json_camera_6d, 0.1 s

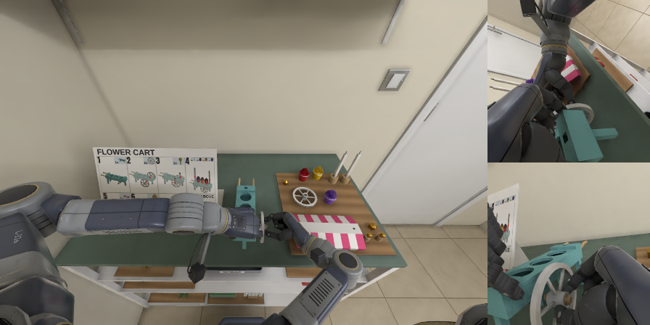R 73 213 571, -84 25 48, 1 -88 48, 7, tips 16 30 124, 16 59 126, 6 45 63, -10 43 56, -22 42 51. L 3 209 508, 2 45 89, -100 -2 3, 44, tips 15 -6 125, 15 -85 126, 6 -45 63, -10 -43 56, -22 -42 51. Base. Head 0 41. Camera 608, 0 -75 -66
{"right": {"position": [0.073, 0.213, 0.571], "rotation": [-0.537, -0.406, -0.739, 0.010, -0.879, 0.476], "gripper": 0.007, "thumb": [0.016, 0.030, 0.124], "index": [0.016, 0.059, 0.126], "middle": [0.006, 0.045, 0.063], "ring": [-0.010, 0.043, 0.056], "little": [-0.022, 0.042, 0.051]}, "left": {"position": [0.003, 0.209, 0.508], "rotation": [-0.031, 0.894, -0.447, -0.999, -0.020, 0.028], "gripper": 0.044, "thumb": [0.015, -0.006, 0.125], "index": [0.015, -0.085, 0.126], "middle": [0.006, -0.045, 0.063], "ring": [-0.010, -0.043, 0.056], "little": [-0.022, -0.042, 0.051]}, "base": [0.000, 0.000, 0.000], "head": [0.000, 0.721]}

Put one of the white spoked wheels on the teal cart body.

{"right": {"position": [0.068, 0.213, 0.572], "rotation": [-0.536, -0.406, -0.740, 0.009, -0.879, 0.476], "gripper": 0.000, "thumb": [0.016, 0.044, 0.119], "index": [0.018, 0.045, 0.121], "middle": [0.006, 0.045, 0.063], "ring": [-0.010, 0.043, 0.056], "little": [-0.022, 0.042, 0.051]}, "left": {"position": [0.003, 0.208, 0.508], "rotation": [-0.032, 0.894, -0.447, -0.999, -0.020, 0.030], "gripper": 0.029, "thumb": [0.016, -0.027, 0.123], "index": [0.016, -0.065, 0.124], "middle": [0.006, -0.044, 0.062], "ring": [-0.010, -0.043, 0.056], "little": [-0.021, -0.041, 0.051]}, "base": [0.000, 0.000, 0.000], "head": [0.000, 0.722]}
